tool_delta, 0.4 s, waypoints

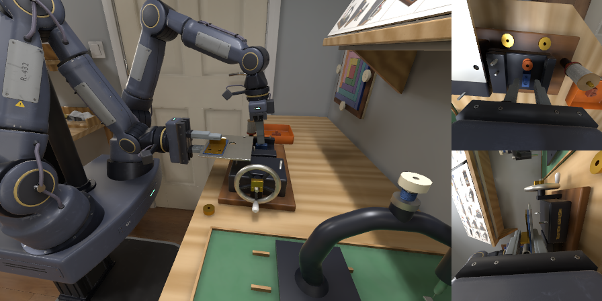R -25 210 470, 99 1 -17, -1 100 0, 24. L 107 247 594, 14 99 -3, 17 0 99, 31. Base. Camera 335, 0 44 90, 100 1 0

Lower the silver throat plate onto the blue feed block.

R498499500501500500476 L514544429499499500507 B500500500
